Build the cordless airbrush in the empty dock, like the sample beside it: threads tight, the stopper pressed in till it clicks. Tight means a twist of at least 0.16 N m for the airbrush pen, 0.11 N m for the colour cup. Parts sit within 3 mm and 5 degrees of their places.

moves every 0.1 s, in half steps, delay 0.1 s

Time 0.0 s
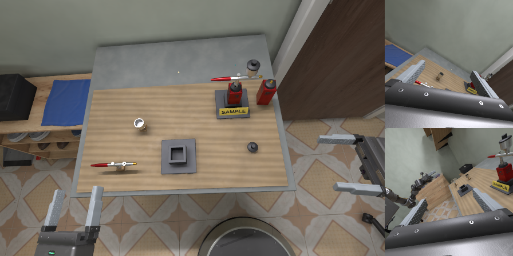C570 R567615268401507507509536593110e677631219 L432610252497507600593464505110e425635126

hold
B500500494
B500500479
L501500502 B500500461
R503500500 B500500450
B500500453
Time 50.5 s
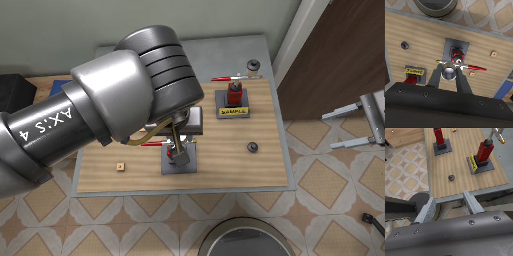C570 R577625288433574497496500600066e674587258 L486620283499600500400499509032e447531239

L500502500500612500500
L500502500500616500500e509480495
L498502501500616500500
L500502500500614500500
L500502500500616500500e514480495
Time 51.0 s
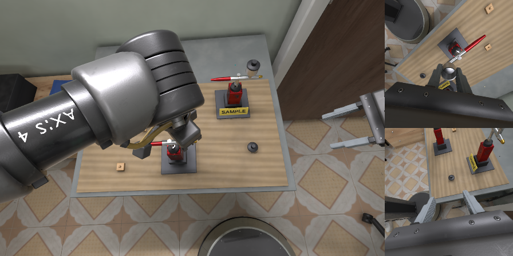C570 R577625288433574497496500600066e674587257 L486620283499600500443500582032e449527239

L500504500500616500500e505492496
L500502500500616500500
L498502501500616500500e496504501
L498504501499614498500
L498504501499614498500e498502501
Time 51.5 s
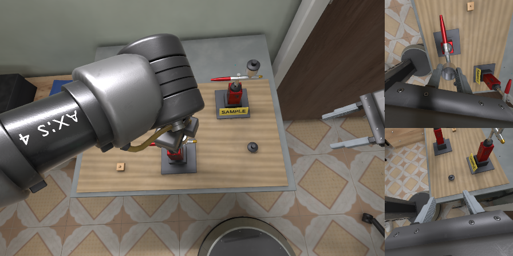C570 R577625288433574497496500600066e674587258 L486620283499600500550500586032e451525238

L500504500500614500500e497504500
L500504500500616500500
L500504500500616500500e496504501
L497504500500616500500
L497504500500616500500e497506502
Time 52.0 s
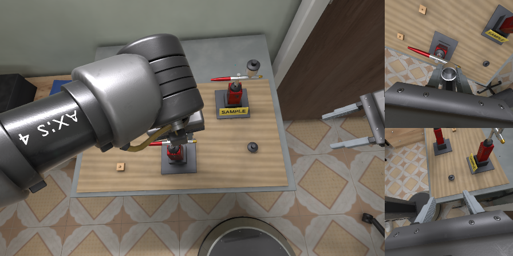C570 R577625288433574497496500600066e674587257 L486620283499600500600501503032e451525238

L498504501500614500500
L500504500498614501500e503500500
L500504500498616501500e498504501
L498504501500616500500
L497504500500614500500e496504501
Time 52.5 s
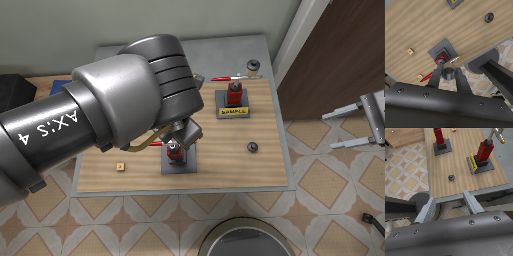C570 R577625288433574497496500600066e674587258 L486620283499600500562501422032e451525238

L497504500500616500500
L498504501500614500500e498504501
L498504501500614500500e498504501
L500504500500610500500
L500504500500586500500
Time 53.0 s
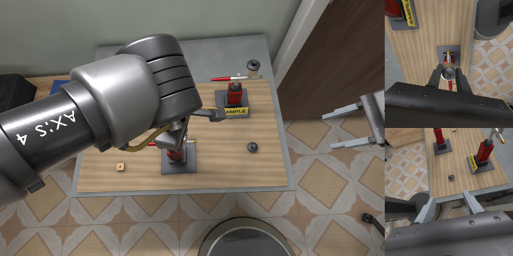C570 R577625288433574497496500600066e674587258 L486620283500600500458500409032e451524238

L500504500500556500514
L498504501500528500509
hold
hold
L500498500500492500500
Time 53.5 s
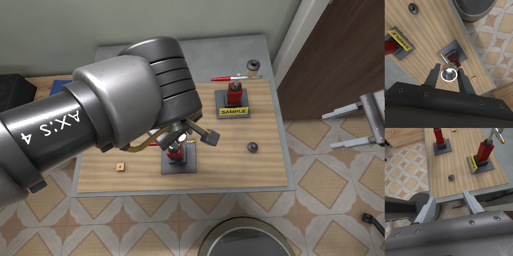C570 R577625288433574497496500600066e674587258 L486621283500600500428500430041e452523238

L502498499500456500500
L502498499500416500500
L500500500501394502500
L498502501500388500500
L499500498502388499500
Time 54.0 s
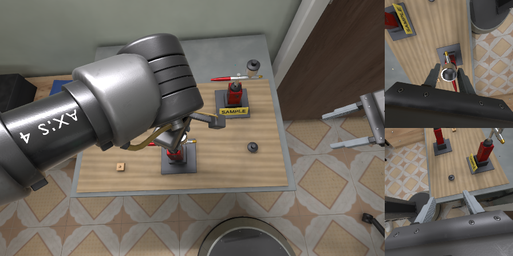C570 R577625288433574497496500600066e674587258 L486620283499600500479500402041e449527239

L499500498500390500500
L500500500500390500500
L500500500500388500500e495514504
L500500500501388502500
L500500500501390502500
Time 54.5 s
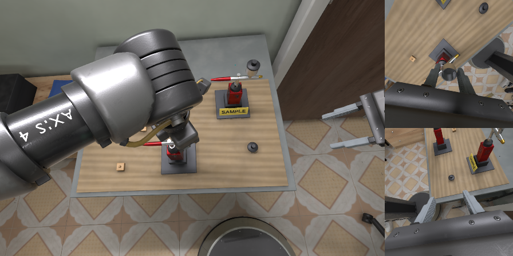C570 R577625288433574497496500600066e674587258 L486620283500600500570500429041e447532240

L502500499500390500500e498502501
L500500500500390500500
L500500500500390500500e502494499
L500500500500390500500e500494497
L500498500501388502500
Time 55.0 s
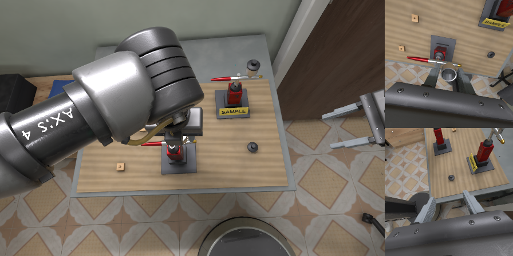C570 R577625288433574497496500600066e674587257 L486621283500600500598500519041e447532240

L502500499501390502500e502498499
L499502498502392499500e499498498
L499500498502388499500
L500500500500390500500e502496499
L500500500500388500500
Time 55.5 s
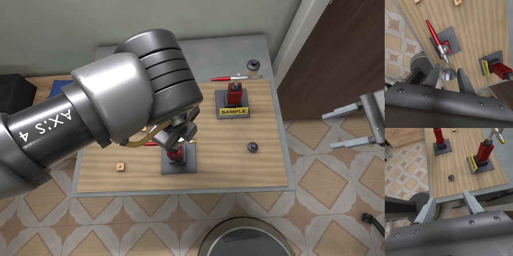C570 R577625288433574497496500600066e674587258 L486620283500600500548500588041e446533240

L500498500500390500500e504494499
L502500499500392500500e502496499
L500498500500418500500
L499500498500446500500
L499500498500474500500
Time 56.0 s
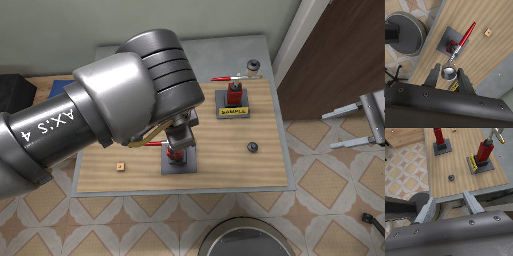C570 R577625288433574497496500600066e674587258 L486620283499600500460500592041e447532240

L500500500
hold
L500500500500500500460
hold
hold
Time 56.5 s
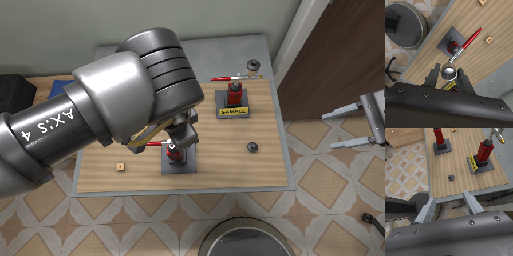C570 R577625288433574497496500600066e674587258 L486620283499600500449500586038e447533240

hold
hold
hold
L500500500500544500500
L500500500500588500500e508482497
L500500500500610500500
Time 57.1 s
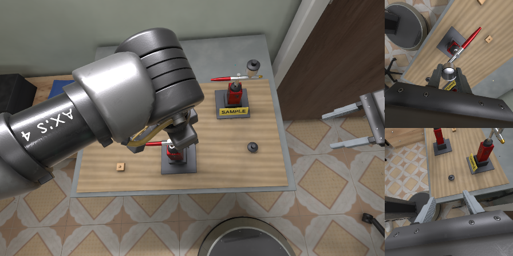C570 R577625288433574497496500600066e674587258 L486620283499600500467500594031e447531240

L500500500500610500500
L500500500500610500500
L500500500500610500500e512478493
L500500500500610500500
L500500500500610500500
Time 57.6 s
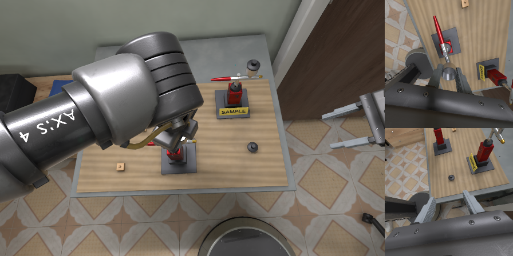C570 R577625288433574497496500600066e674587258 L486620283500600500560500580031e450526238

L500500500500612500500e504494499
L500500500500610500500
L499500498500612500500e498500501
L499500498500610500500
L500500500500610500500e503498500
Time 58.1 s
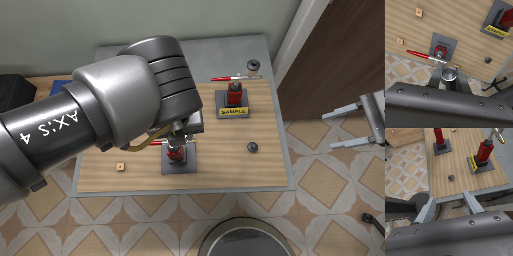C570 R577625288433574497496500600066e674587257 L486621283500600500600500494031e451525238

L500500500500610500500e500504500
L500500500500612500500
L498500501500610500500e498502501
L500500500500610500500e500502503
L500500500500610500500
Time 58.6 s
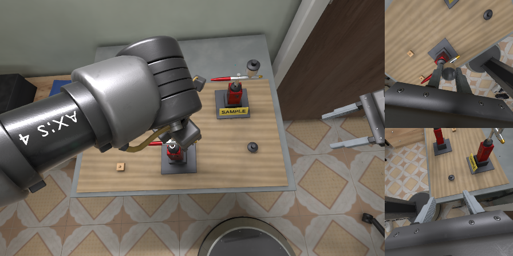C570 R577625288433574497496500600066e674587258 L486621283500600500551500414031e451525238

L500500500500610500500e500502500
L500500500500612500500
L500500500500612500500
L500500500500606500500
L500500500500582500500
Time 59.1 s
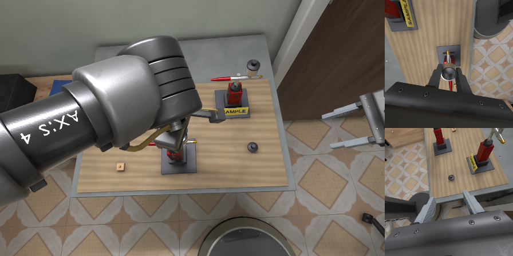C570 R577625288433574497496500600066e674587258 L486621283500600500456500410031e452523238

L500500500500554500515
L500500500500528500510
hold
hold
L500500500500492500500
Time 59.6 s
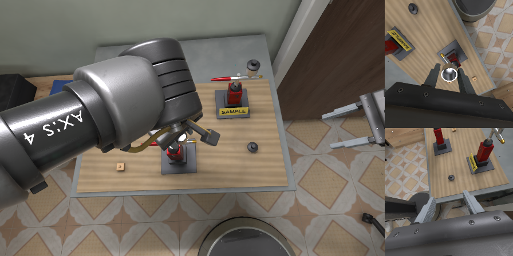C570 R577625288433574497496500600066e674587258 L486621283500600500428499430041e453522237

L500500500500456500500
L500500500502416499500
L500500500503394500500
L499500498501388502500
L500500500500388500500
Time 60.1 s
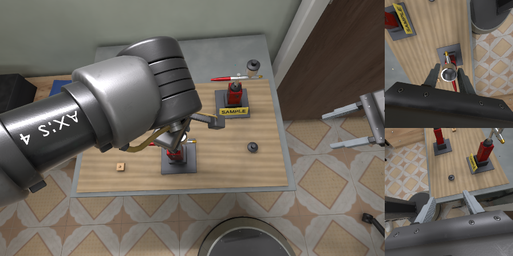C570 R577625288433574497496500600066e674587258 L486621283499600500479500402041e450526238

L500500500500390500500e490516503
L500500500500390500500
L500500500500388500500
L500500500502390499500
L500500500500390500500
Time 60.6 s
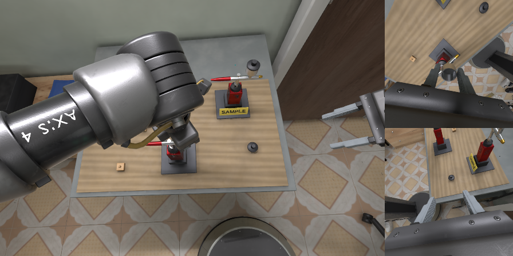C570 R577625288433574497496500600066e674587258 L486621283500600500563500422041e448530239

L500500500500390500500e494514505
L500500500500390500500e501500502
L500500500501390502500e502496499
L500500497501388502500
L502500499500388500500e500498500
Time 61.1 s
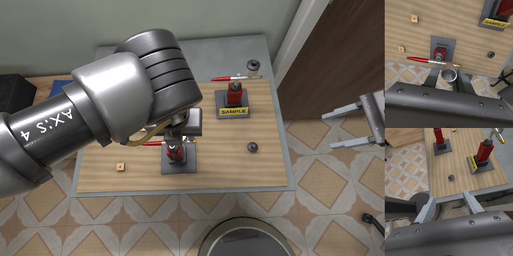C570 R577625288433574497496500600066e674587258 L486621283499600500598501518041e446533240

L500500500500390500500
L498498501500390500500e500500500
L499500498500388500500e500496497
L500500500500388500500
L502500499500390500500e502496499
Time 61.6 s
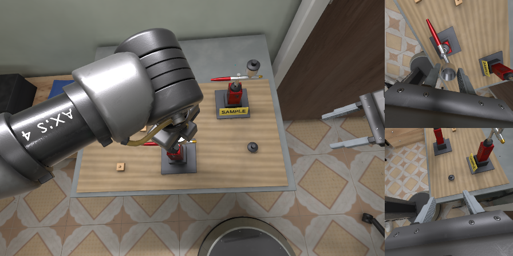C570 R577625288433574497496500600066e674587258 L486621283500600500539500592041e447532240

L500500500500388500500e502496499
L499498498501394502500
L500500500500418500500
L500500500500446500500e500498500
L500500500500474500500
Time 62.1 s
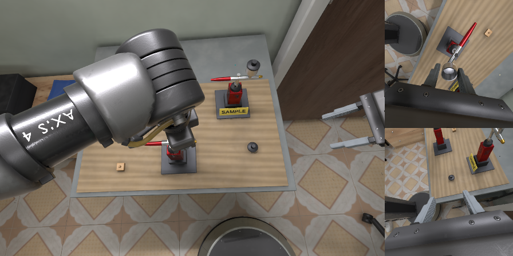C570 R577625288433574497496500600066e674587258 L486621283500600500456500590041e446533240

hold
hold
L500500500500500500460
hold
hold
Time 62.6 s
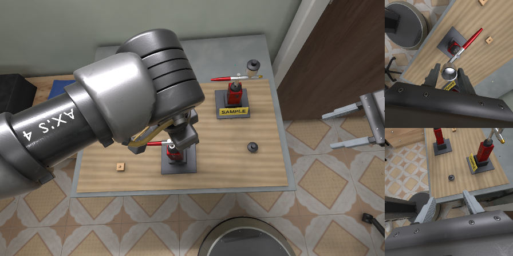C570 R577625288433574497496500600066e674587257 L486621283499600500449500586041e447532240

hold
hold
hold
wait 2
L500500500500544500500
L500500500500588500500
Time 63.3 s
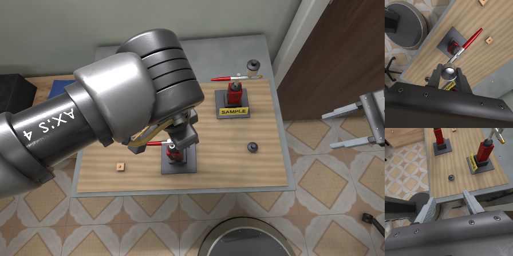C570 R577625288433574497496500600066e674587257 L486621283499600500458500591032e447532240

L500500500500610500500e509476493
L499500498500610500500
L500500500500612500500
L500500500500612500500
L498500501500612500500e514478495
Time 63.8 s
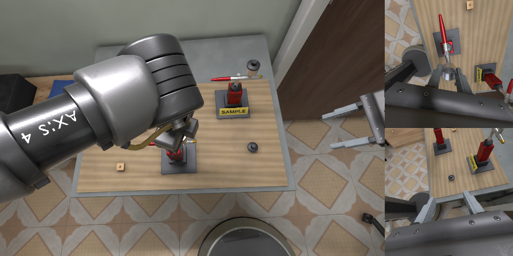C570 R577625288433574497496500600066e674587258 L486621283499600500553500585032e449527239

L500500500500610500500
L500500500500610500500e503496500
L500500500500610500500
L498500501500612500500e496504501
L499500498500610500500
